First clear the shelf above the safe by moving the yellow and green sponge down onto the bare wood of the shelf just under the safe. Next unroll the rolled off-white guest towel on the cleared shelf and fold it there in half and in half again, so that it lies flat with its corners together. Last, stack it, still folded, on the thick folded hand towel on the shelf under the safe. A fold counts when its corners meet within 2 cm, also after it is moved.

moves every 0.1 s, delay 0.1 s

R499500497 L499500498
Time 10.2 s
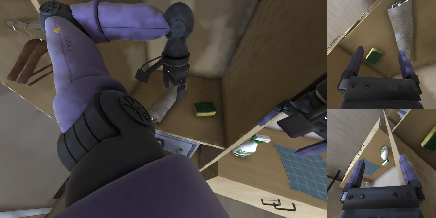C551 R561557275500600500452500588068e570517219 L505563316500600500452500588068e449518313 E562551

R499507488 L509507503501503498500
R498517474 L526518510502509496500
R498524466 L536525514502512495500
R498526464 L538527515502511495500e538572515
R497525464 L537527514502511495500e536548506
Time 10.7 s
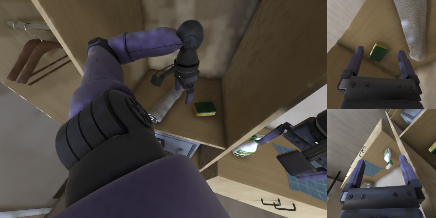C551 R561565264500600500452500588068e575521211 L517572322506600501464501593068e458534320 E562551

R496525463 L536527513503512496500e534534501
R495518472 L535528513502511499500e538528499
R496507487 L534530512501510502500e542525496
L533531512501510505500
R500500499 L532532511500509508500
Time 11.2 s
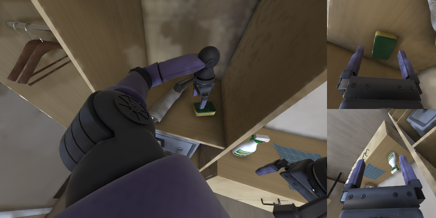C551 R559575252500600500452500588068e578526199 L537589331507600501484501599068e477554322 E562551

R500500498 L523523507500506506500
L510509501501503502500
hold
L497498497501500500500
hold
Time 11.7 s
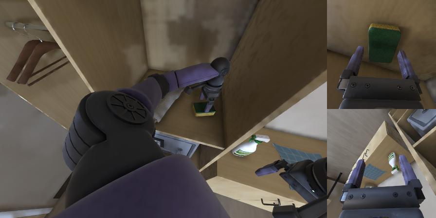C551 R559575251500600500452500588068e577526198 L544597333500600500492500600068e490558318 E562551

hold
hold
hold
R500500497 L500499496
R500499496
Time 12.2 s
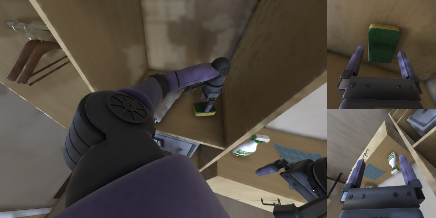C551 R559575251500600500452500588068e577526198 L545597333500600500492500600068e491558318 E562551

R499499497
hold
hold
L499508499500500502500
L499517499499500503500
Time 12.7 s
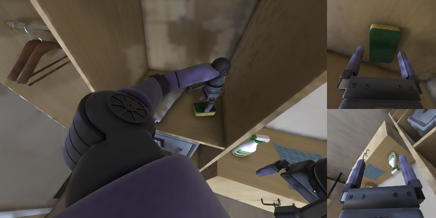C551 R559575251500600500452500588068e578526198 L545597333499600500492500600068e491558318 E562551

L500520499499500504500
L500519499500500504500
L499511498
hold
hold
